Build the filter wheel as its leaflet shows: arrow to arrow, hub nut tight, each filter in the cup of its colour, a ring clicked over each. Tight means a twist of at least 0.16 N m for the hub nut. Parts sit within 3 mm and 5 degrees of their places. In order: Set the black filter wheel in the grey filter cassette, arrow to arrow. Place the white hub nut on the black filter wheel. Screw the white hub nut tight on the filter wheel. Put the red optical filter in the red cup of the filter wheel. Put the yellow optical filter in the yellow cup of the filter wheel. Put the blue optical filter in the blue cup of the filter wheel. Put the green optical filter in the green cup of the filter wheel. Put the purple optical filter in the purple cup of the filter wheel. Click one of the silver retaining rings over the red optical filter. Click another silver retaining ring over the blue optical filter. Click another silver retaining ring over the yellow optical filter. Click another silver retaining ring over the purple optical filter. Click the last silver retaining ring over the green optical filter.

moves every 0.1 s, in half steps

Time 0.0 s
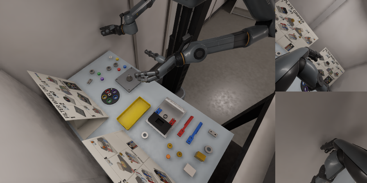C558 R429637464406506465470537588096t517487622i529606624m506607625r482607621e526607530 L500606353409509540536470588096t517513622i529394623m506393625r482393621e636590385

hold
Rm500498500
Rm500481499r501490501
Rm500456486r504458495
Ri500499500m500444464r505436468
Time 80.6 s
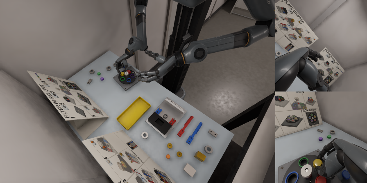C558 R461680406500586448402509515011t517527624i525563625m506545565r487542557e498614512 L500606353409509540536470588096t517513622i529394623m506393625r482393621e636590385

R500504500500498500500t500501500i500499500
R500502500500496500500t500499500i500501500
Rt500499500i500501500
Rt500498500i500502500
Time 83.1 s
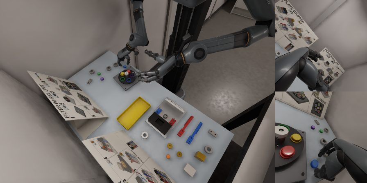C558 R462684430498600499400498491022t517520624i526573625m506544575r487540566e492610519 L500606353409509540536470588096t517513622i529394623m506393625r482393621e636590385

R499504498
R499510498
R499512498
R500510500
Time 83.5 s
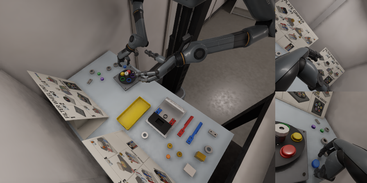C558 R462686430498600499400498491022t517520624i526573625m506544575r487540566e492610518 L500606352409509540536470588096t517513622i529394623m506393625r482393621e636590385

R502510499
R502512499
R499512498
R499510498
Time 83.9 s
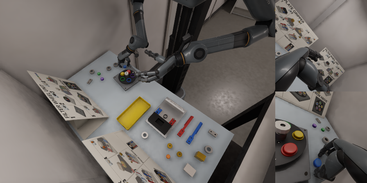C558 R462688429498600499400498491022t516520624i526573625m506544575r487540566e492611517 L500606353409509540536470588096t517513622i529394623m506393625r482393621e636590385

R500510500
R501500502
hold
hold
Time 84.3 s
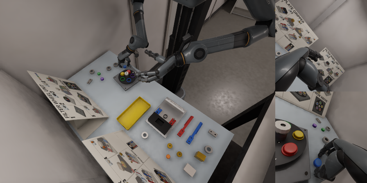C558 R462688429498600499400498491022t516520624i526573625m506544575r487540566e492611517 L500606353409509540536470588096t517513622i529394623m506393625r482393621e636590385

hold
hold
hold
R502500499t500504500i499495500
Rt500505500
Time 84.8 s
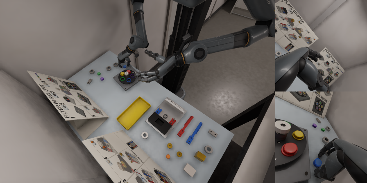C558 R463688429498600499400498491021t517521624i526572625m506544575r487540566e492611517 L500606353409509540536470588096t517513622i529394623m506393625r482393621e636590385

Rt500505500i499495500
Rt500504500i499494500
Rt500504500i499494500
Rt500504500i499494500
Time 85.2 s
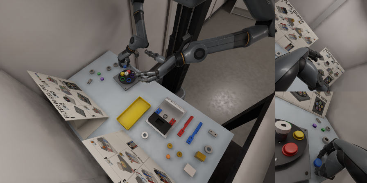C558 R463688429498600499400498491012t517526624i525565625m506544575r487540566e493611517 L500606352409509540536470588096t517513622i529394623m506393625r482393621e636590385

Rt500504500i499494500
R500502500t501503499i500495498
Rt501508498i499492497m500500497r500500498
Rt501512496i499489495r500500497
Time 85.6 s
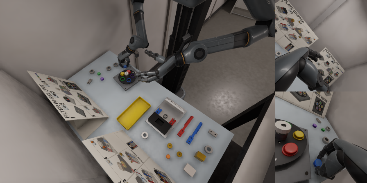C558 R463688429498600499400498491010t516526624i525562625m506544573r487540565e493611517 L500606353409509540536470588096t517513622i529394623m506393625r482393621e636590385

Rm500500497
R500500500t502512497i499489496m500500497r500500497
R500496500m500500497r500500497
R500476500498500501500m500500497
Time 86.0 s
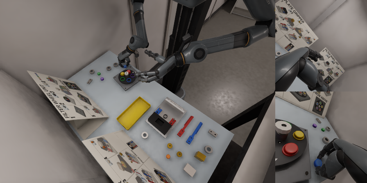C558 R463688429498600499400498491009t515527623i525562624m506544570r487540562e493611517 L500606352409509540536470588096t517513622i529394623m506393625r482393621e636590385

R501456497495498504500m500500497r500500497
R504444492484496510500
R506440487474494516500m500500497r500501497
R509442478468494518500e499484532
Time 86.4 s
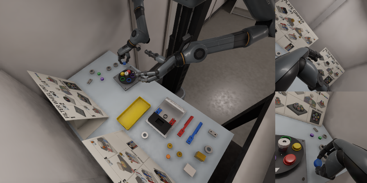C558 R463676427490598485401488488009t515527623i525562624m506544566r487541559e493609523 L500606352409509540536470588096t517513622i529394623m506393625r482393621e636590385

R513444464468492518500t503512498m500500497r500501498e497492516
R518448438476490515500e499506485
R523454415487490511500e498520454
R524466400501490504500m500501499r500501499e498530422
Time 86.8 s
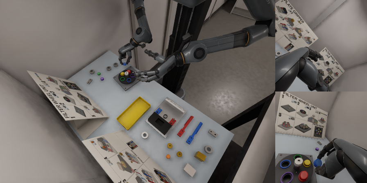C558 R467665412483594470404477484009t516527624i525562624m506544564r487541557e493610521 L500606353409509540536470588096t517513622i529394623m506393625r482393621e636590385

R523482396515490495500e497532403
R518496409526490489500e499524396
R516510424531492485500e500514398
R511530443533492484500
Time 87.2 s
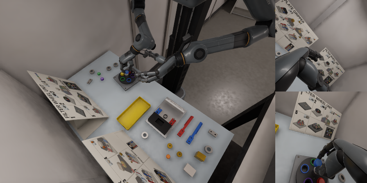C558 R472666394492599488404489475010t516527624i525562624m506545563r486542556e493615499 L500606352409509540536470588096t517513622i529394623m506393625r482393621e636590385

R508546457528494484500
R506552475517498490500
R503546490
R502528499
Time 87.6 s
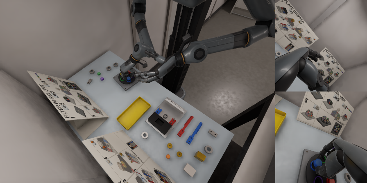C558 R473676390498600500404498472010t516527624i525562624m506545563r486542556e494615487 L500606352409509540536470588096t517513622i529394623m506393625r482393621e636590385

R501510502
hold
hold
Rt504512497r500501500
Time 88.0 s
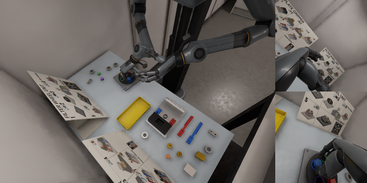C558 R473677390498600499404498472010t516527624i525562624m506545563r486542556e494615487 L500606353409509540536470588096t517513622i529394623m506393625r482393621e636590385

R500504500
R499508503
R499510503
R499510503
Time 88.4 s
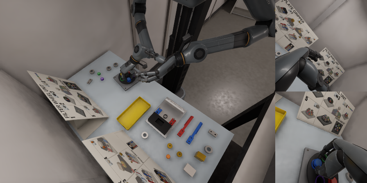C558 R473678390498600499404498472010t517527624i525562624m506545563r486543556e494615487 L500606353409509540536470588096t517513622i529394623m506393625r482393621e636590385

R500510500
R500510500
R500510500
R500510500
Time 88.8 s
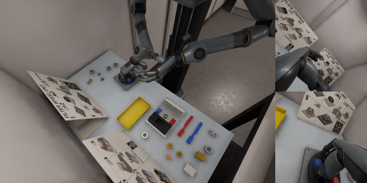C558 R473680390498600499404498472010t517527624i525562624m506545563r486543556e494615486 L500606352409509540536470588096t517513622i529394623m506393625r482393621e636590385

R500500500
R499498503
hold
hold
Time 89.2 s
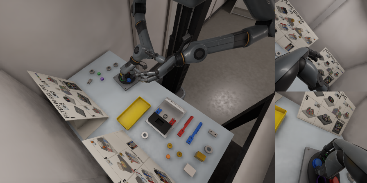C558 R473680390498600499404498472010t517527624i525562624m506545563r486543556e494615486 L500606352409509540536470588096t517513622i529394623m506393625r482393621e636590385

hold
hold
R500504500
Rt502509498i499492498
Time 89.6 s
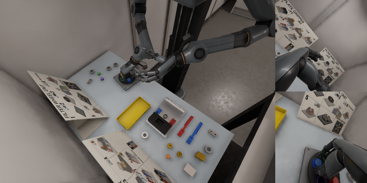C558 R473680390498600499404498472010t517527624i525562624m506545563r486543556e494615486 L500606353409509540536470588096t517513622i529394623m506393625r482393621e636590385

R500504500500498500500t501503499i500497499
R500504500500496500500t500499500i500501500
Rt500499500i500501500
Rt500498500i500502500
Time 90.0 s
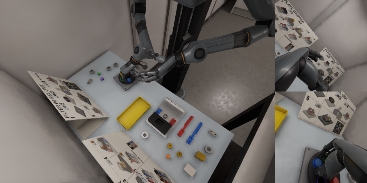C558 R473680390498600499404498471012t516526624i525564625m506545563r486543556e494615487 L500606353409509540536470588096t517513622i529394623m506393625r482393621e636590385

Rt500498500i500502500
R500500500t500495500i500506500m500500502r500499502
R500480500t501494500i501507500m500499506r500499505
R496456501m500498507r500499505
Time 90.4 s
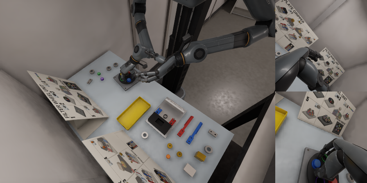C558 R473677390498600499404498471020t517521624i526570625m506544567r487542560e494615487 L500606352409509540536470588096t517513622i529394623m506393625r482393621e636590385

R484438508493506505500t500499500m500499507r500499505
R471436515486512509500t500501500m500500506r500499505
R464454519481518513500r500499504
R463474522478522514500t500499500i500501500r500499503e496498531
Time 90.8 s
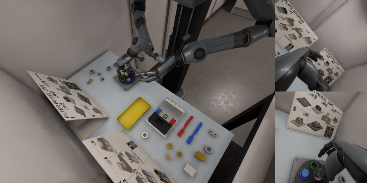C558 R466666393490599489402488481020t517521623i526572625m506544574r487541565e494615492 L500606353409509540536470588096t517513622i529394623m506393625r482393621e636590385

R459488523475524513500t500499500r500499502
R459496523473524514500m500500501
R457500524472524512500
R456504526472524510500
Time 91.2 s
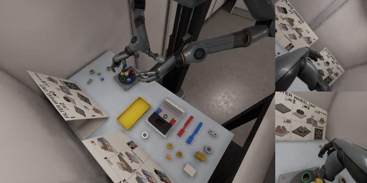C558 R457664397479593472402478502022t517520623i526572625m506544575r487540567e494615499 L500606352409509540536470588096t517513622i529394623m506393625r482393621e636590385

R454506525472524510500
R452510526473526508500
R448512527473526503500e496498512
R444514528476528498500e494498508
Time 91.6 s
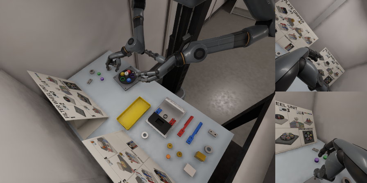C558 R445666402469585459406478525022t517520623i526572625m506544575r487540567e494615503 L500606353409509540536470588096t517513622i529394623m506393625r482393621e636590385

R439514530479530495500e498500501
R437516531481530490500e500500494
R436518529488530485500e497502486
R438520528493532481500e494502477
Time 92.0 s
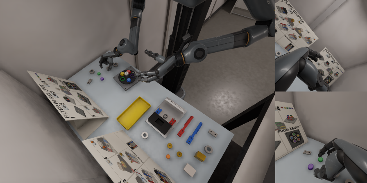C558 R431670408467583456413490548022t517520623i526572625m506544575r487540567e494615502 L500606353409509540536470588096t517513622i529394623m506393625r482393621e636590385

R439526526496532478500
R440530523498530477500
R447538523501530478500
R454544519501528480500
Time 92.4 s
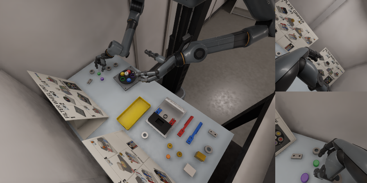C558 R419678414471588462426504567022t517520623i526572625m506544575r487540567e491615494 L500606352409509540536470588096t517513622i529394623m506393625r482393621e636590385

R469546513504520486500
R484542508
R495524504502502499500
R499506503500502500500
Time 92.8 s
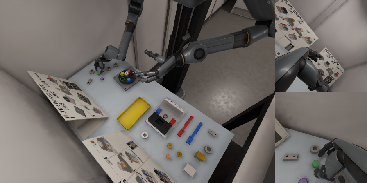C558 R416685415473590466431507572022t517520623i526572625m506544575r487540567e489614487 L500606352409509540536470588096t517513622i529394623m506393625r482393621e636590385

hold
hold
R500500500
R497504499
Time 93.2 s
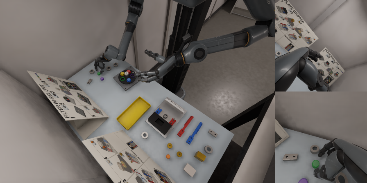C558 R416685415473590466431507572022t517520623i526572625m506544575r487540567e489614487 L500606352409509540536470588096t517513622i529394623m506393625r482393621e636590385

R494506496
R494508494
R496508495
R497508499
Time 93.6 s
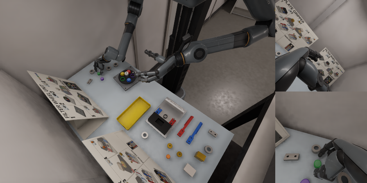C558 R414687414473590466431507572022t517520623i526572625m506544575r487540567e489614485 L500606352409509540536470588096t517513622i529394623m506393625r482393621e636590385

R498510501
R499510498
R499510498
R500510500
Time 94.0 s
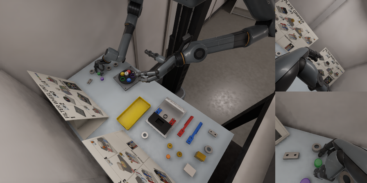C558 R414689414473590465431507572022t517520623i526572625m506544575r487540567e488613484 L500606353409509540536470588096t517513622i529394623m506393625r482393621e636590385

R500512500
R500500500
hold
hold
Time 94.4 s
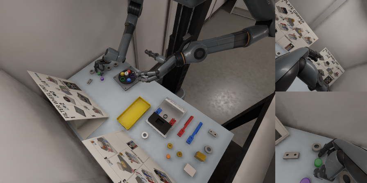C558 R414689414473590465431507572022t517520623i526573625m506544575r487540567e488613484 L500606353409509540536470588096t517513622i529394623m506393625r482393621e636590385

R498500501
hold
Ri500500501
Rt500504500i500498500
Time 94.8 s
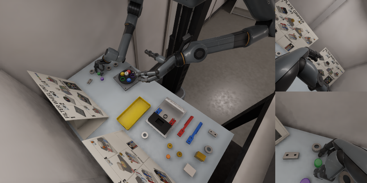C558 R414689414473590465431507572022t517520623i526572625m506544575r487540567e488613484 L500606353409509540536470588096t517513622i529394623m506393625r482393621e636590385

Rt500505500i500496500
R500502500i500495500
Rt500504500i500496500
Rt500504500i500496500
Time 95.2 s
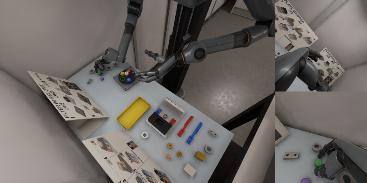C558 R414689414473590465431507572015t517524624i525568625m506544575r487540567e488613484 L500606352409509540536470588096t517513622i529394623m506393625r482393621e636590385

Ri499495500
Rt499504500
Rt499504500i499495500
Rt499501500i500498500
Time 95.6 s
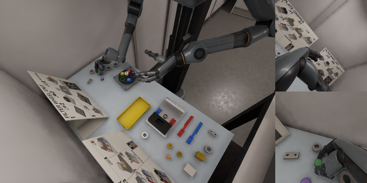C558 R414689414473590465431507572011t517526624i525564625m506544575r487540567e488613484 L500606352409509540536470588096t517513622i529394623m506393625r482393621e636590385

Rt500505498i500494498m500500499r500500499
Rt500510497i499491496m500500497r500500497
Rt501513497i499489496
Rm500500497r500500497
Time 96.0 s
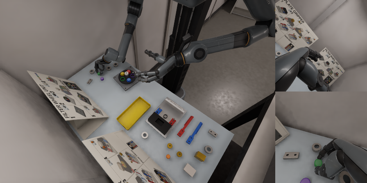C558 R414689414473590465431507572010t517527623i525562624m506544572r487540564e488613484 L500606352409509540536470588096t517513622i529394623m506393625r482393621e636590385

R500494500m500500497r500500497
R504476499m500500497r500500497
R514456493500498500500t502508498i500492498m500500497r500500497
R538444482500492500500t502506499i500494499m500500497r500500497e504504530
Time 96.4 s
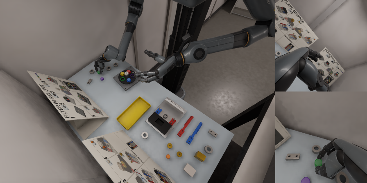C558 R417682413474590465430507571009t516528623i525563625m506544569r487540560e490614486 L500606352409509540536470588096t517513622i529394623m506393625r482393621e636590385

R562440472500488500500t502507498i499493498m500500497e505504532
R581450465500488500500t502508498i499491497m500500497r500501498e517506519
R590462460500488500500t502509498i499490497m500500497r500501498e528508507
R593468458500486500500t502511497i499489496e515504505
